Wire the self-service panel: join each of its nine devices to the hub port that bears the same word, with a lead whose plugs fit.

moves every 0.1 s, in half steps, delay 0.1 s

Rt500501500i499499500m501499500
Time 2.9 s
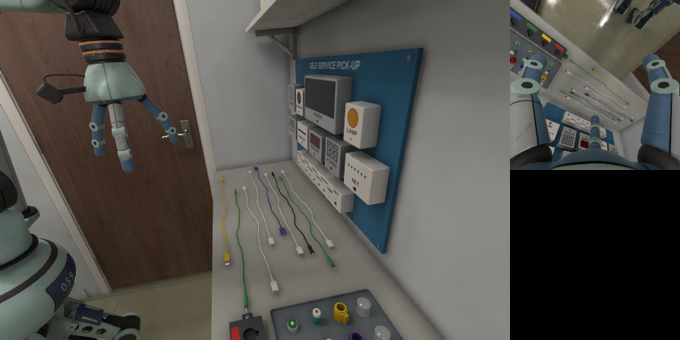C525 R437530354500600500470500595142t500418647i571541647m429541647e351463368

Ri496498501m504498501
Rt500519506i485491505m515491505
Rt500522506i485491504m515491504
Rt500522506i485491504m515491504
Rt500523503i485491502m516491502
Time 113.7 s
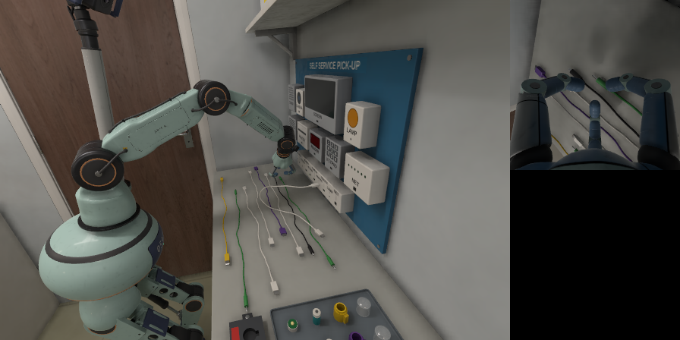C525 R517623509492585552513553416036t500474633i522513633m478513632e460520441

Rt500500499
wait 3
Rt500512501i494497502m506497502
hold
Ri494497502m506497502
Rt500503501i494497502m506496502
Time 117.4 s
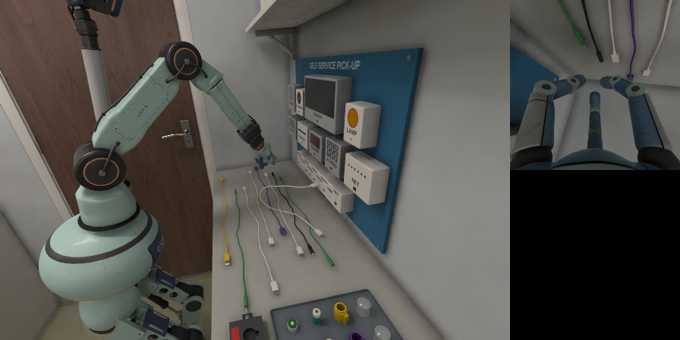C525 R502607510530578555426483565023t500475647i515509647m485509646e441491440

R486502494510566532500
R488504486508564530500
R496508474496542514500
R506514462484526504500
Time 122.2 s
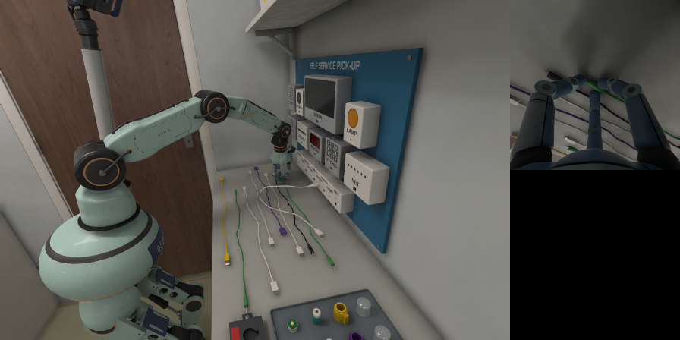C525 R517629509497599514519515403018t500475647i512506647m488506647e457529452

Rt500501500i495498498m505498499
Ri494498498m506498499
Ri493498497m507498497
Rm507499496
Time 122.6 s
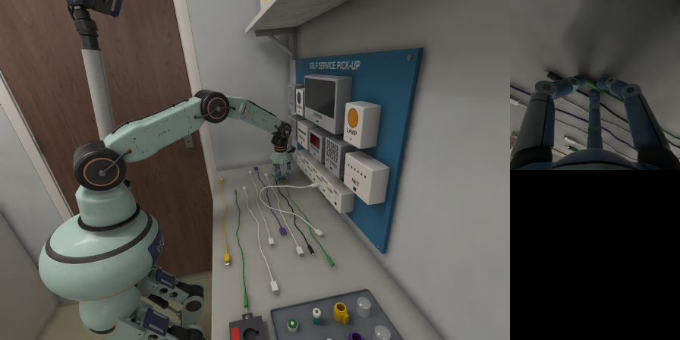C525 R517629509497599514519515403016t500476647i511505647m489505648e456529452

Rt500500499i492499496m506500496
hold
hold
R500500502506500502500t500499501i500501500m501500500
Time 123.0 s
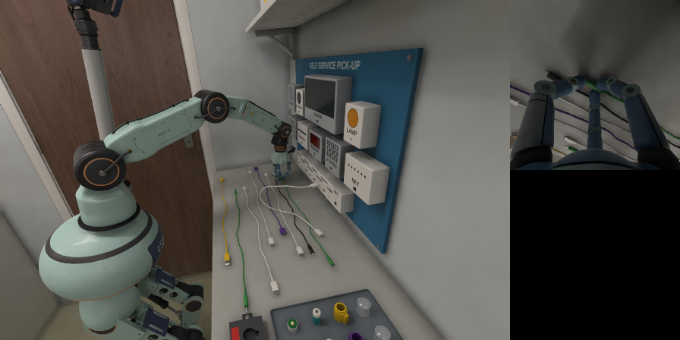C525 R517629509497599514519515403016t500476646i510505646m489506647e457529452

R500500502514500502500m503500500
R500498502522500502500i500501500m504500500
R500498504528500504500i498501500m505500499
R500500504530500506500i497500499m505500499
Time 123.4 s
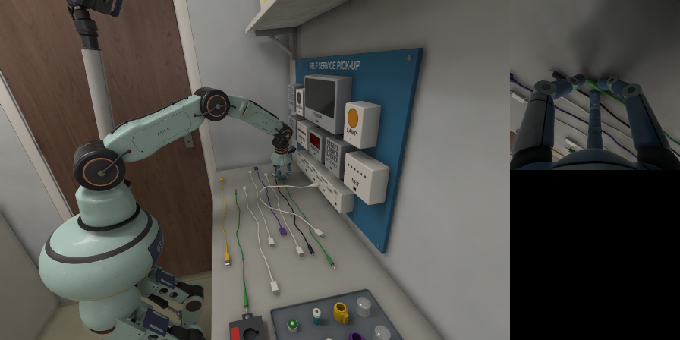C525 R517629510495596529518529406018t500475647i512507647m490506647e458526448

R500500502532500504500i494499499m505499498
R500500502530500504500i493498497m504498497
R500500504530500504500i491497497m503498497
R500500504530500504500i491497495m502499497
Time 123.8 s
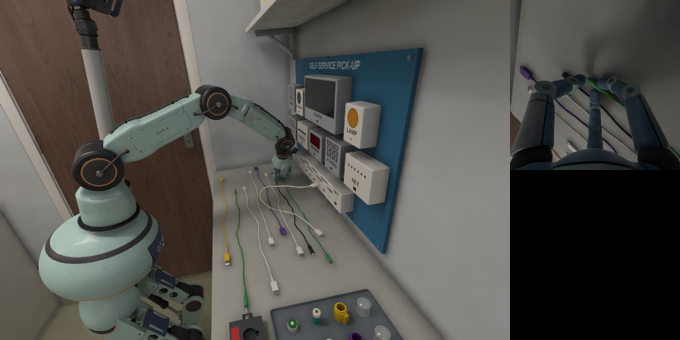C525 R517628511492586550517550415017t500475647i511506647m489505647e461524443

R500500504530500504500i491497495m503500497
R500500502526500504500i493498495m505500497
R498502502520500504500m508501498
R500502502512500502500i497501498m511501498
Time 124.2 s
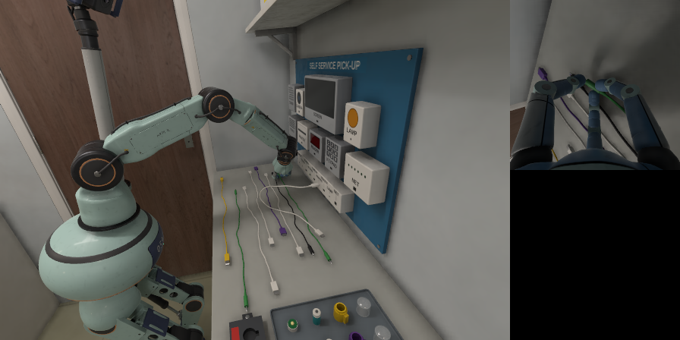C525 R516628512490575565515566426014t500475647i507504644m489506646e463526440

Ri505503503m502500501
Ri506504504m501499501
Ri505504504m500499501
Ri503503503m499499501
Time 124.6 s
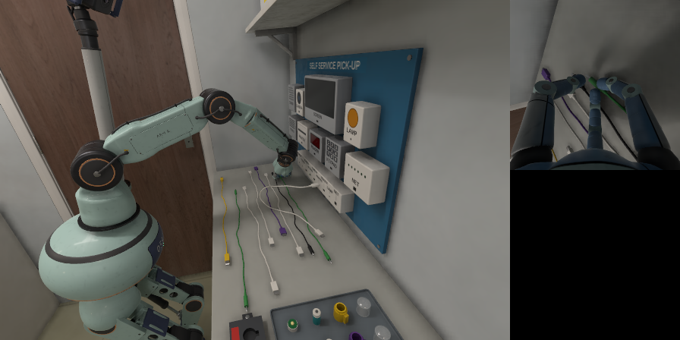C525 R516628512489574567515567428017t500475647i513507648m490505647e463527439

Ri499501500m499500500
Ri497498498
Ri506504499m495504499
Ri504502499
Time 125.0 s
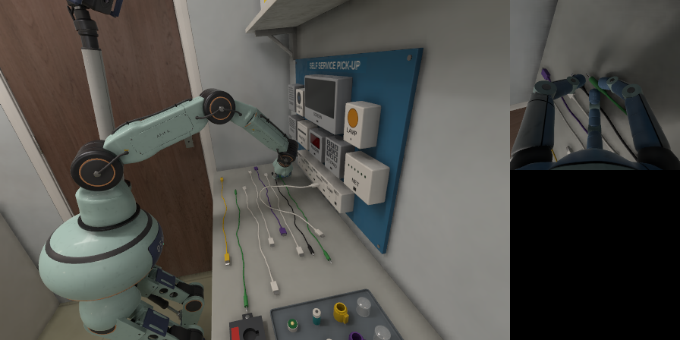C525 R516628512489574566515567428019t500475647i513507647m489506647e463527439

Ri502501499
hold
hold
hold
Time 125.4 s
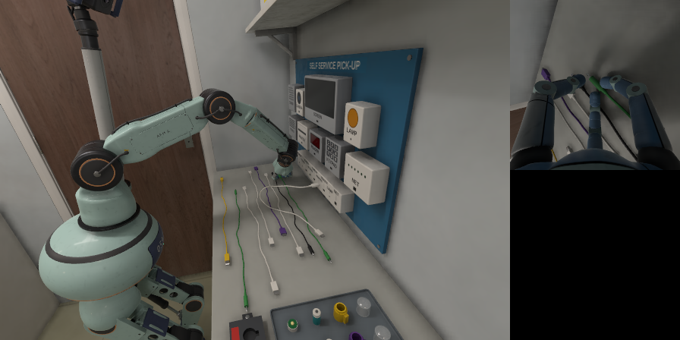C525 R516628512489574566515567428024t500475647i515509646m485509646e463527439

hold
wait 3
R500496502492500500500
R500494504484498500500
R502490506476498498500
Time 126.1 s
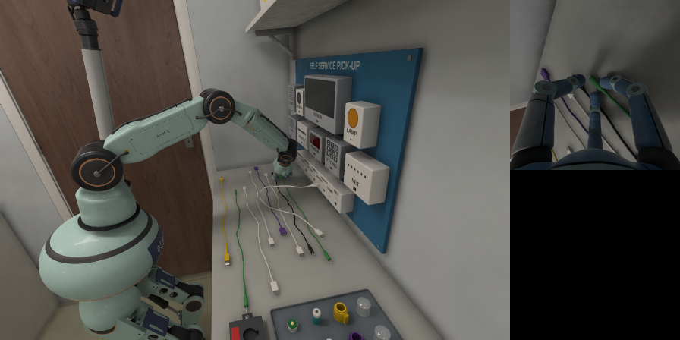C525 R516628513489577563515564425024t500475647i515509646m485509646e463526441

R502492508470498498500
R500492510468498496500
R500496506468500496500
R500498506468500494500
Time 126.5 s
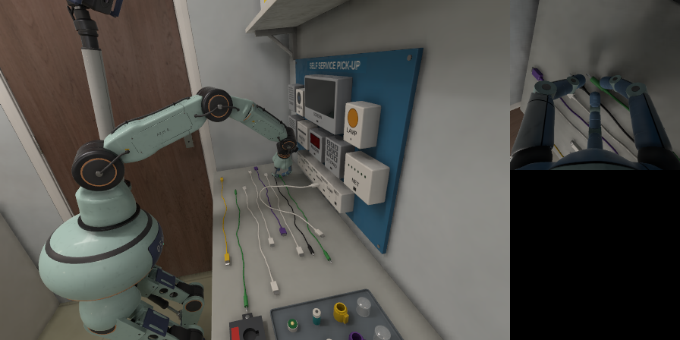C525 R517626514490589545518546413024t500475647i515509646m485509647e459526446

R498500506468500494500
R498500506468500494500
R500502506468500494500
R500504504474500494500
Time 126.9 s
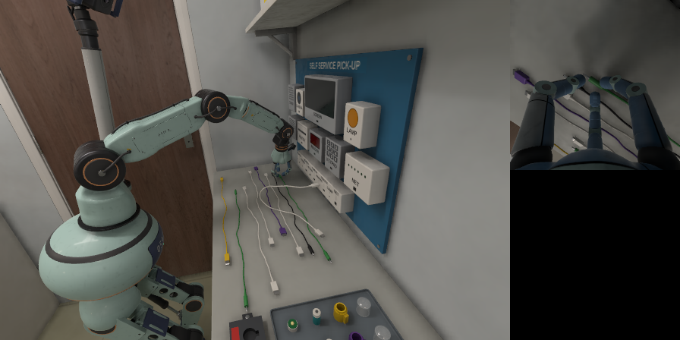C525 R517627514495597523519523405024t500475647i515509646m485509647e456531453

R500504502480500496500
hold
hold
hold
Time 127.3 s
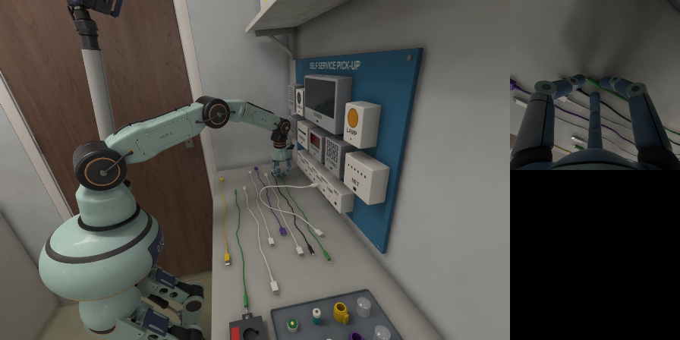C525 R517627514497599511520511403024t500475647i515509646m485509647e455534456

R498504502
R498508502
R500508502
R500506502
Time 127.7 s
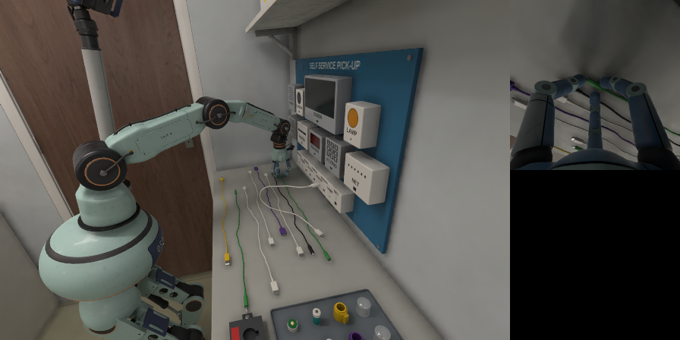C525 R516628514497599511520511403024t500475647i515509646m485509647e455535456

R500506502
hold
R500502500t500501499
hold
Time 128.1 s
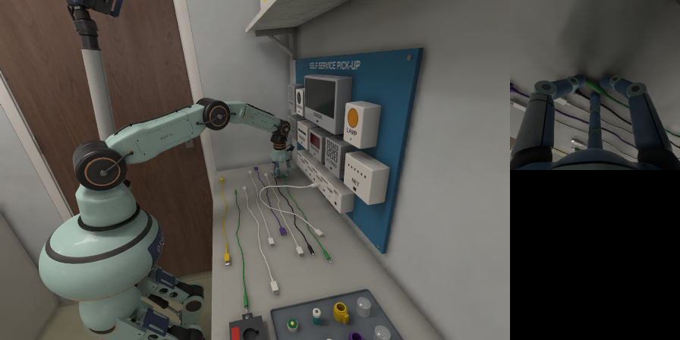C525 R516629515497599511520511403024t500475647i515509646m485509646e456536457

Rt500502499
hold
Rt500501500i500500501
Rt500500501
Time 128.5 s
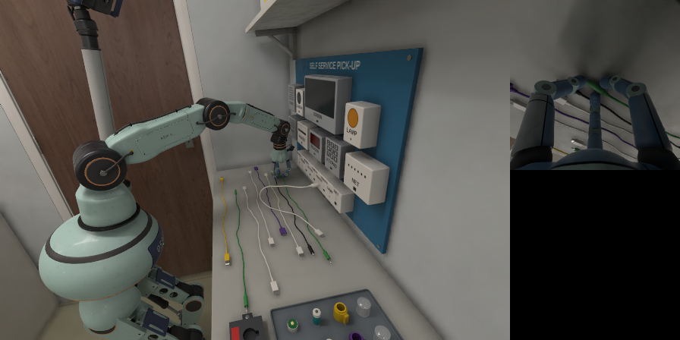C525 R516629515497599511520511403022t500477646i515508646m485509646e456536457

Rt500498501i500501501
hold
R500498500
R498494500i501502500
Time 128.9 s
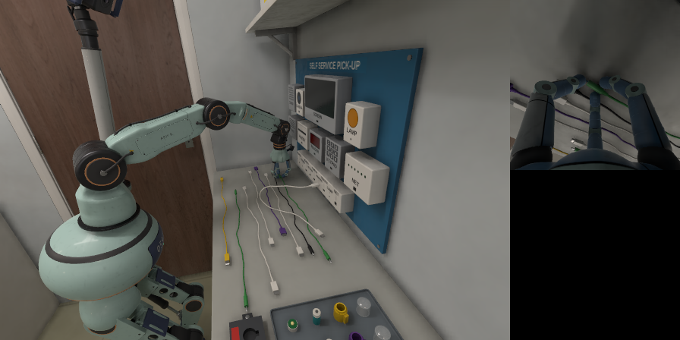C525 R516629515497599511520511403024t500475647i515509647m485509646e456535456

Ri501501500
Ri500500499
Ri500499500
hold
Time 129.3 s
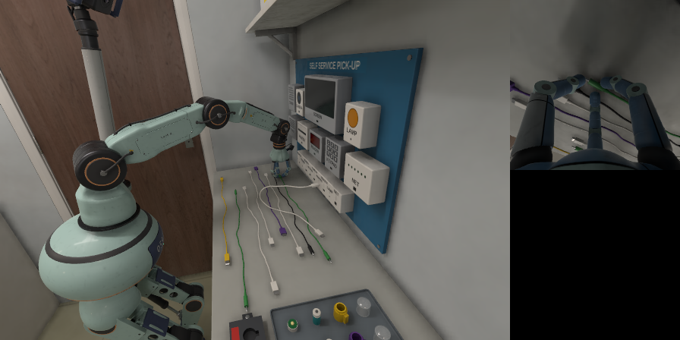C525 R516628515497599511520511403024t500475647i515509647m485509646e455535456

Rt500491500i498498500m502499500
Rt500487500
Rt500490500
hold
